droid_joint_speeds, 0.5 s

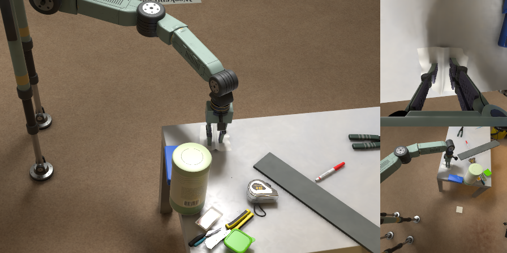R joints 20 87 94 46 89 85 33, 732 -467 469, 0 0 -100, -99 15 0, 26. Torso joints 344. Camera 310 -1668 1800, 19 68 -71, 98 -19 7

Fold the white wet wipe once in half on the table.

[-0.33, 0.01, 0.02, 0.77, 0.04, -0.01, -0.56, 0.78, 0.001]
